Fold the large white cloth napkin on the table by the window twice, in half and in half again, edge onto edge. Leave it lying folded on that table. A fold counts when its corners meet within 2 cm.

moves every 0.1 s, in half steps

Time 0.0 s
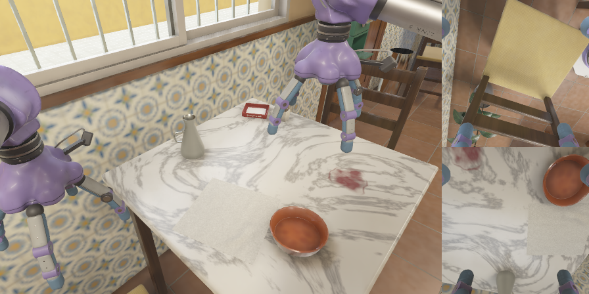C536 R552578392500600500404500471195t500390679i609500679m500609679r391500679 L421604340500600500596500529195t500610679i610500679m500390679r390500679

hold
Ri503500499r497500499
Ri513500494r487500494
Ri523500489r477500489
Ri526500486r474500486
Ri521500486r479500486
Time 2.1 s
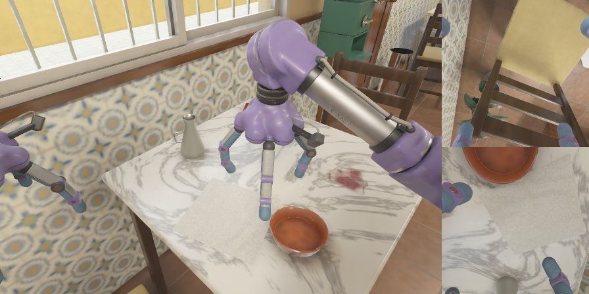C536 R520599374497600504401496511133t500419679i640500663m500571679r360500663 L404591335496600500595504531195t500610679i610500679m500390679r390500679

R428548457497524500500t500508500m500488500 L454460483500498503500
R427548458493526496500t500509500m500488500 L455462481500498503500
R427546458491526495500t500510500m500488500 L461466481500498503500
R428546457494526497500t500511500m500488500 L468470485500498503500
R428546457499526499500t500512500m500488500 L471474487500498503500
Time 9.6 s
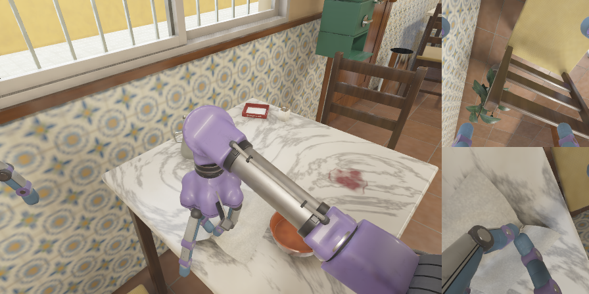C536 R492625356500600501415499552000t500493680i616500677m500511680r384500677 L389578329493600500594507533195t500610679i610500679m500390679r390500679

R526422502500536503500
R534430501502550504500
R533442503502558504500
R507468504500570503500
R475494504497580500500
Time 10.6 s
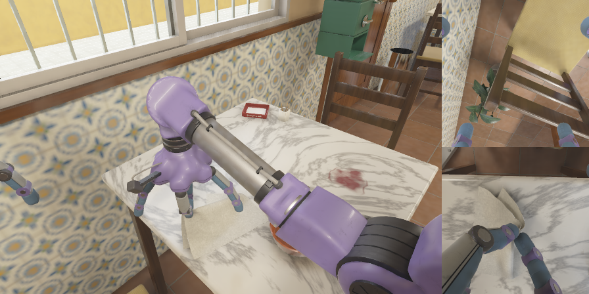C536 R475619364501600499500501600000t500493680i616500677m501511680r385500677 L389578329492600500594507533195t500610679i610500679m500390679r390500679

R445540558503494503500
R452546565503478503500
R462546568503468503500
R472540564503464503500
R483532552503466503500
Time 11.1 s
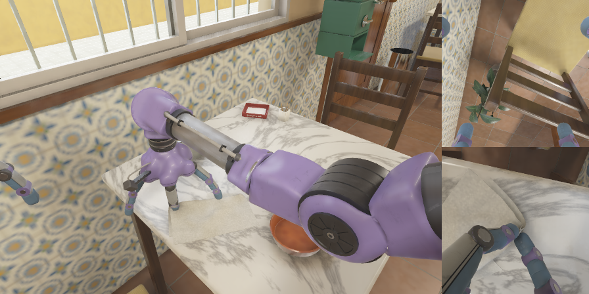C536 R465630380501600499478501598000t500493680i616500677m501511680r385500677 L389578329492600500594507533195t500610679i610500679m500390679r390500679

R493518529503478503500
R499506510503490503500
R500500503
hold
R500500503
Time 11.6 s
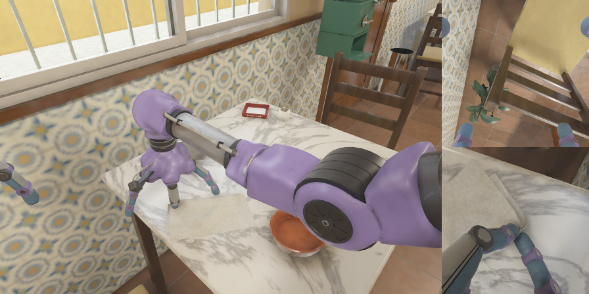C536 R464631383500600500471500596000t500493680i616500677m501511680r385500677 L389578329493600500594507533195t500610679i610500679m500390679r390500679

R500502506500504500500
R499504513500508500500
R500506518500510500500
R498508520500512500500
R497510521500514500500
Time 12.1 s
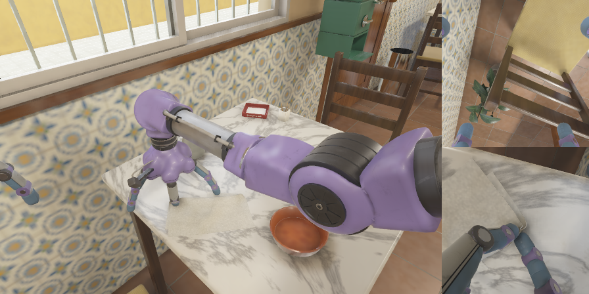C536 R464633386500600500479500598000t500493680i616500677m501511680r385500677 L389578329492600500594507533195t500610679i610500679m500390679r390500679

R497508521500514500500
R498506517501510501500
R499504513501508501500
R499502507
hold
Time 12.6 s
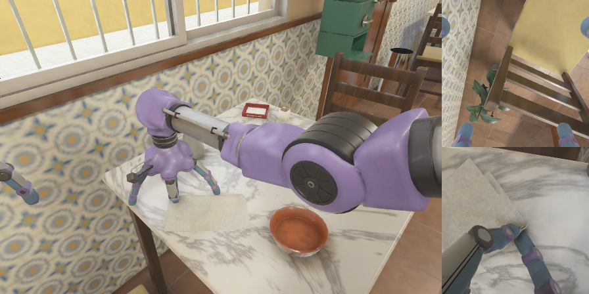C536 R464634390500600500487500599000t500493680i616500677m501511680r385500677 L389578329492600500594507533195t500610679i610500679m500390679r390500679

R500500500500500500500
hold
hold
Rt500526482m499464473r499500500
Rt500513489i509500495m499478483r491500495
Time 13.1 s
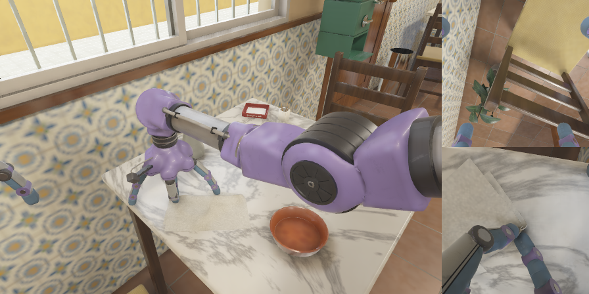C536 R464634390500600500487500599000t500493680i616500677m501511680r384500677 L389578329492600500594507533195t500610679i610500679m500390679r390500679

Rt500491497i521500488m499504495r483500491
Rt500480500i520500488m499520499r473500482
Rt500473503i516500489m499525502r480500486
Rt500482501i512500490m500520503r487500490
Rt500494500m500508502r494500495
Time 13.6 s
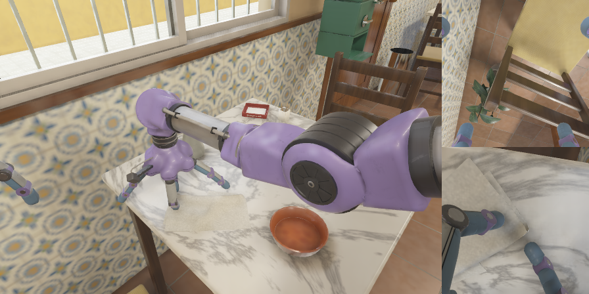C536 R464634390500600500487500599044t500467680i641500662m500531678r357500660 L389578329493600500594507533195t500610679i610500679m500390679r390500679

hold
Rt500501500
Ri501500499m500499500
hold
hold
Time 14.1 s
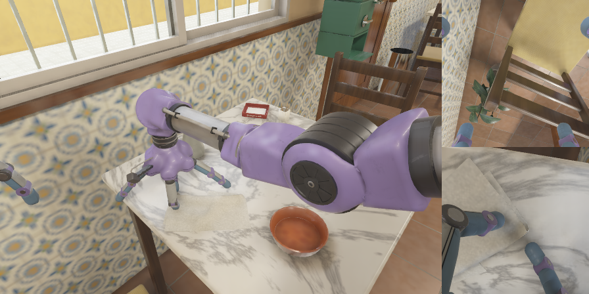C536 R464634390500600500487500599045t500468679i646500658m500532679r354500657 L389578329493600500594507533195t500610679i610500679m500390679r390500679

R500476500
R501452501
R514440499500496500500
R534442498500492500500
R564452498499484499500
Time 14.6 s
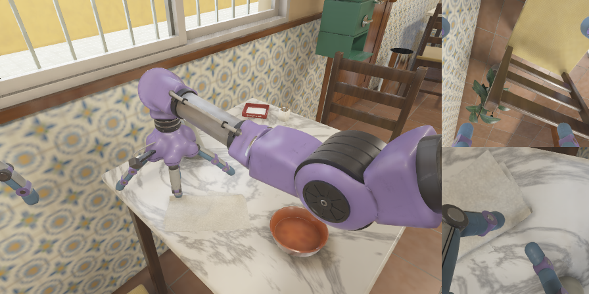C536 R469621390499600501483499598045t500468679i646500657m500532679r354500657 L389578329493600500594507533195t500610679i610500679m500390679r390500679

R588464498499476499500
R600480496499472499500
R602492498499472499500
R602502498499472499500
R600508496497474497500
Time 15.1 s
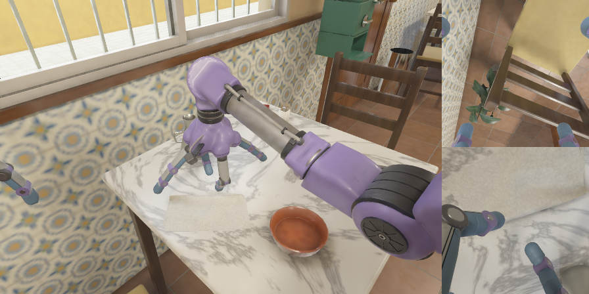C536 R494618389499600501459499591045t500468679i646500657m500532679r354500657 L389578329493600500594507533195t500610679i610500679m500390679r390500679

R589512497497478497500
R571514499499482499500
R544512499499488499500
hold
R503502500
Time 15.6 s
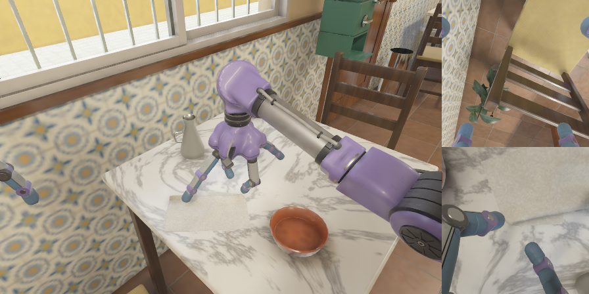C536 R507620388500600500449500586045t500468679i646500657m500532679r354500657 L389578329493600500594507534195t500610679i610500679m500390679r390500679

hold
hold
hold
R500514500
R500530500
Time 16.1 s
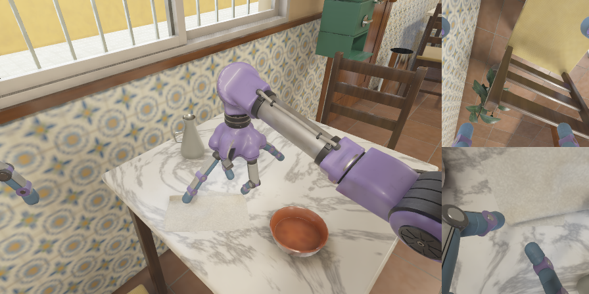C536 R507621388500600500449500586045t500468679i646500657m500532679r354500657 L389578329493600500594507533195t500610679i610500679m500390679r390500679

R500546500
R500550500
R500546500
R500536500
R500524500
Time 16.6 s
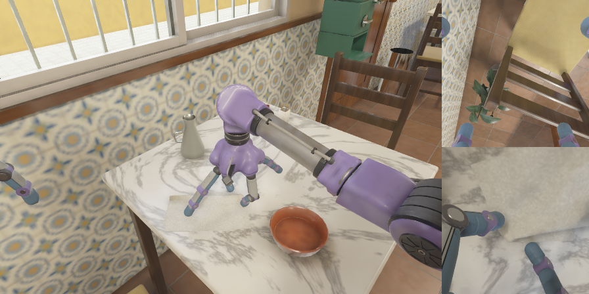C536 R507632388500600500449500586045t500468679i646500657m500532679r354500657 L389578329492600500594507533195t500610679i610500679m500390679r390500679

R500516500
R500510500
R500508500
R500506500
hold
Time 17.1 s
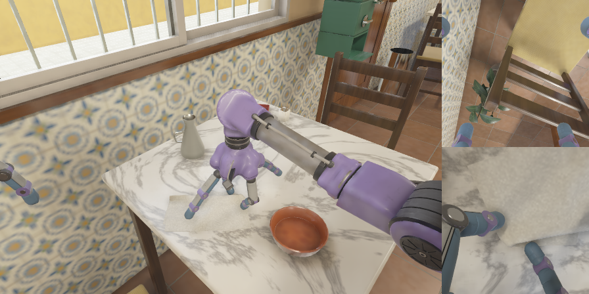C536 R507635388500600500449500586044t500468679i646500657m500532679r354500657 L389578329492600500594507533195t500610679i610500679m500390679r390500679

Rm500501500
Rt500505500m500495500
hold
Rt500505500m500495500
Rt500505500m500495500
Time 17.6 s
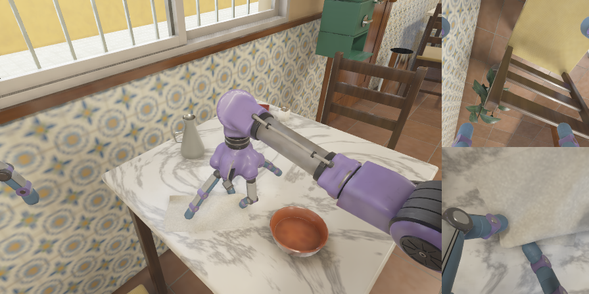C536 R507635388500600500449500586034t500473679i646500657m500527679r354500657 L389578329493600500594507533195t500610679i610500679m500390679r390500679

Rt500504500m500495500
Rt500504500m500495500
Rt500504500m500495500
Rt500504500m500496500
Rt500504500m500496500
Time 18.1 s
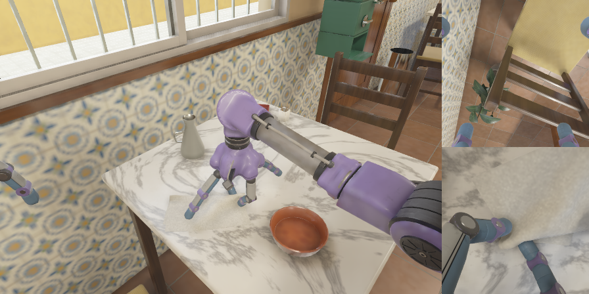C536 R507635388500600500449500586018t500481678i646500657m500519678r354500657 L389578329492600500594507533195t500610679i610500679m500390679r390500679

Rt500504500m500496500
Rt500504500m500496500
Rt500504500m500496500
Rt500504501m500496501
Rt500504501m500496501
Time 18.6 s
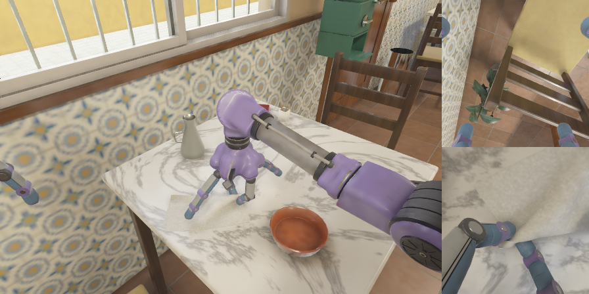C536 R507635388500600500449500586005t500488679i646500657m500512679r354500657 L389578329492600500594507533195t500610679i610500679m500390679r390500679

Rt500504500m500496500
Rt500505500m500495500
Rt500505500m500494501
Rt500502500m500494502
Rt500512493i497500503m500484490r503500503
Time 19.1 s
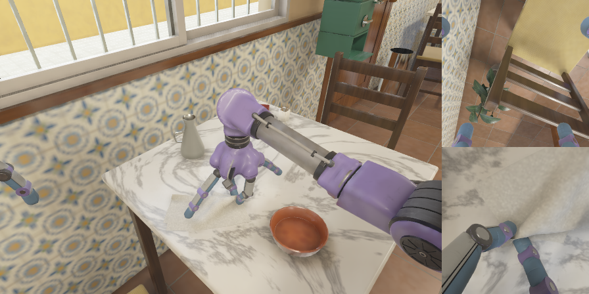C536 R507634388500600500449500586000t500488682i646500657m500507682r354500657 L389578329492600500594507533195t500610679i610500679m500390679r390500679

Rt500524486i494500505m500472479r506500505
Rt500532479i492500506m500463468r508500506
Rt500529481i492500506m500462470r508500506
Ri492500506r508500506
Ri492500505r508500505
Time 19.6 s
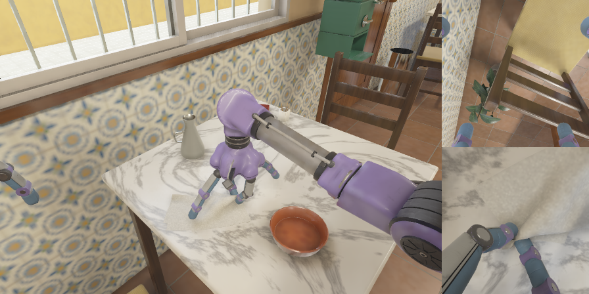C536 R507635388500600500449500586000t500491680i636500665m500509681r364500665 L389578329492600500594507533195t500610679i610500679m500390679r390500679

Ri492500505r508500505
Ri492500505r508500505
Ri493500504r508500504
Ri493500504r508500504
Ri493500504r507500504
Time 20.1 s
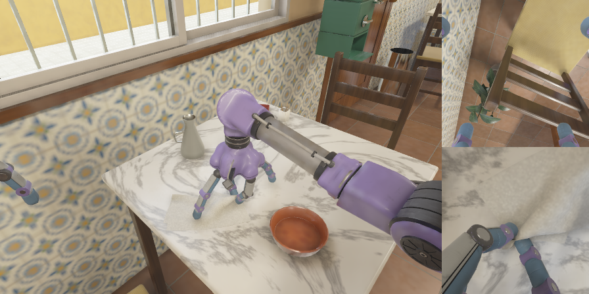C536 R507635388500600500449500586000t500491680i624500672m500509681r377500673 L389578329492600500594507533195t500610679i610500679m500390679r390500679

Ri494500503
Ri494500503r504500503
Rr505500502
Ri497500502
Rr502500501
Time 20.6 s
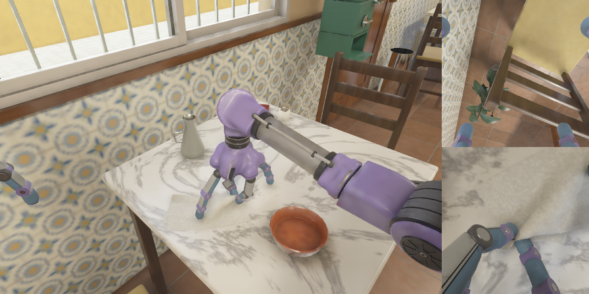C536 R507635388500600500449500586000t500491680i616500676m500509681r385500677 L389578329492600500594507533195t500610679i610500679m500390679r390500679

R500504500
R500486500
R497462500500498500500
R494434503
R490418505500496500500
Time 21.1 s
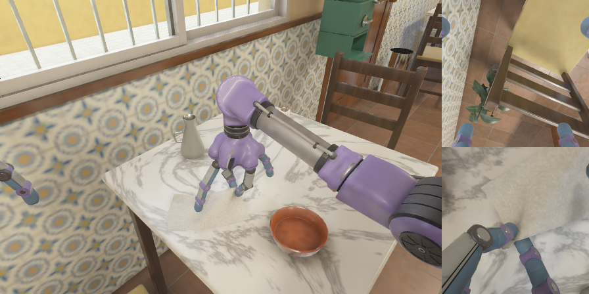C536 R506625388500600501448499585000t500491680i616500677m500510681r384500677 L389578329493600500594507533195t500610679i610500679m500390679r390500679

R481406509499490499500
R472402510499484499500
R471416511500484500500
R481440507500488500500
R515478489499504499500
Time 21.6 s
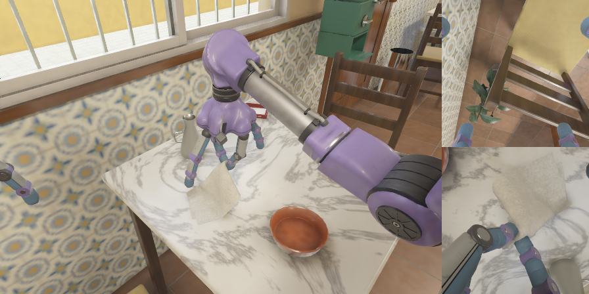C536 R501605390500600501439499579000t500491680i616500677m500510681r384500677 L389578329493600500594507533195t500610679i610500679m500390679r390500679

R552512472499520499500
R586536462500532500500
R594544461499534501500
R578546482497526500500
R551546509497514500500
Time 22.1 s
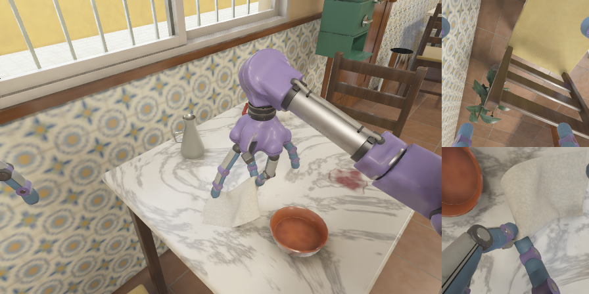C536 R520614383500600501460499592000t500491680i616500677m500510681r384500677 L389578329492600500594507533195t500610679i610500679m500390679r390500679

R525546538
R507546561500502500500
R493546580
R486546590
R485540594
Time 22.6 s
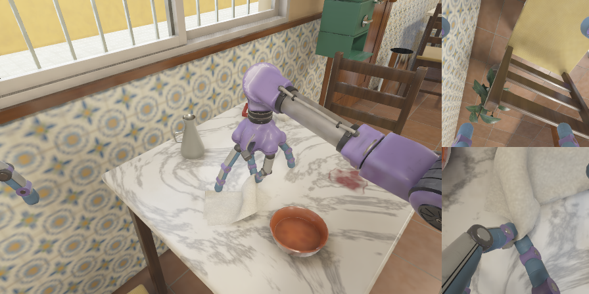C536 R521627402500600499461501592000t500491680i616500677m500510681r384500677 L389578329492600500594507533195t500610679i610500679m500390679r390500679

R488534594
R493526588
R501518582
R510510576
R516502569
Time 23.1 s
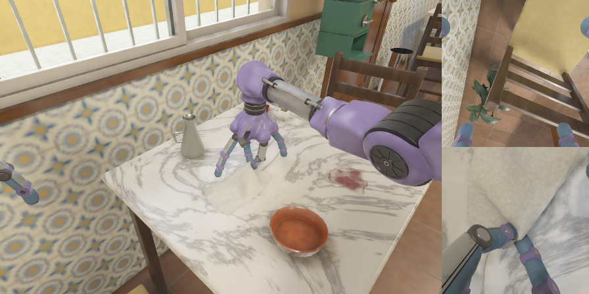C536 R521632423500600499461501592000t500491680i616500677m500510681r384500677 L389578329492600500594507533195t500610679i610500679m500390679r390500679

R522500563
R525498555506500500500
R525498550509500502500
R517500535509500502500
R508500515
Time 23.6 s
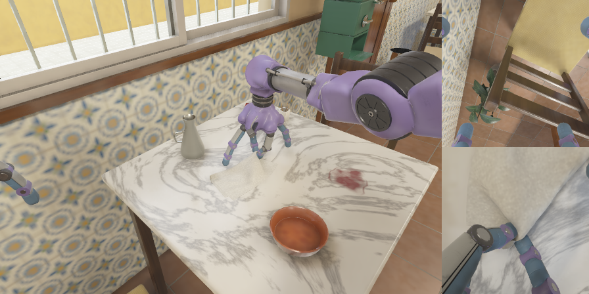C536 R527632435498600503461497592000t500491680i616500677m500510681r384500677 L389578329492600500594507533195t500610679i610500679m500390679r390500679

hold
hold
R500500503 L500500500
hold
Rt500526482i501500499m500463471r499500500
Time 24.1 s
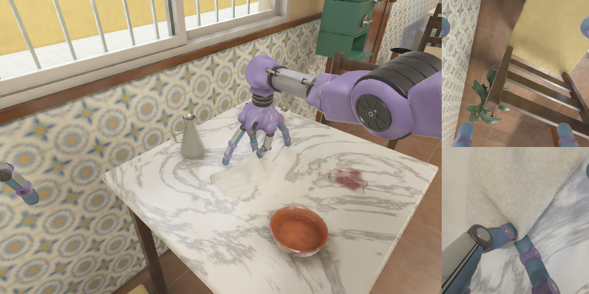C536 R527632435498600503461496592000t500491680i616500677m500510681r384500677 L389578329493600500594507533195t500610679i610500679m500390679r390500679

Rt500512490i511500495m500479483r490500495
Rt500489498i524500486m500507495r480500488
Rt500477499i522500486m500521498r478500486
Rt500476501i519500486m500525500r484500489
Rt500485501m500519503r489500491
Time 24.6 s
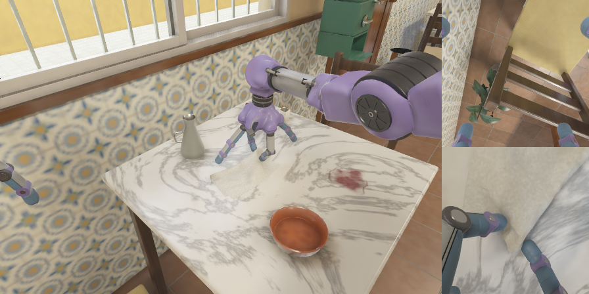C536 R527632435499600503461496592040t500469679i643500660m500529678r361500663 L389578329493600500594507533195t500610679i610500679m500390679r390500679

Rt500496500m500508501r492500494
hold
hold
hold
R500474500496500499500
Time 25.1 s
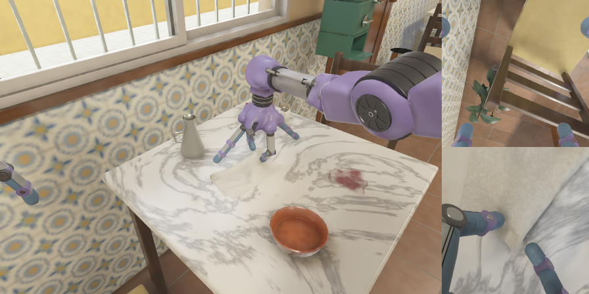C536 R527632435499600503461496592046t500467679i646500658m500533678r354500657 L389578329493600500594507533195t500610679i610500679m500390679r390500679

R499450499493500496500
R498448490494498497500
R500466476497496500500
R503476470500494500500
R501478466500494500500
